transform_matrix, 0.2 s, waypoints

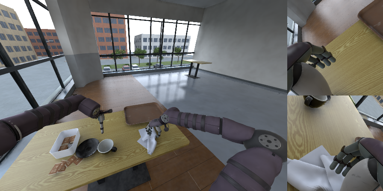R 511 -278 71, -1 0 -100, 65 76 -1, 45, tips 15 12 140, 21 72 141, 4 71 140, -13 72 136, -28 75 121. L 634 72 176, 0 0 -100, -100 0 0, 114, tips 15 24 137, 21 -109 141, 4 -109 141, -13 -110 136, -28 -111 118. Camera 58 -32 678, 83 -30 -46, -34 -94 0
right matrix: -0.760 0.650 -0.009 0.511 0.650 0.760 -0.003 -0.278 0.005 -0.008 -1.000 0.071; gripper: 0.045; thumb: 0.015 0.012 0.140; index: 0.021 0.072 0.141; middle: 0.004 0.071 0.140; ring: -0.013 0.072 0.136; little: -0.028 0.075 0.121
left matrix: 0.000 -1.000 -0.002 0.634 -1.000 0.000 0.001 0.072 -0.001 0.002 -1.000 0.176; gripper: 0.114; thumb: 0.015 0.024 0.137; index: 0.021 -0.109 0.141; middle: 0.004 -0.109 0.141; ring: -0.013 -0.110 0.136; little: -0.028 -0.111 0.118

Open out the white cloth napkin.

right matrix: -0.480 0.878 -0.005 0.521 0.878 0.480 0.000 -0.274 0.003 -0.004 -1.000 0.073; index: 0.022 0.073 0.141; little: -0.027 0.074 0.120
left matrix: 0.000 -1.000 -0.001 0.634 -1.000 0.000 0.000 0.072 0.000 0.001 -1.000 0.176
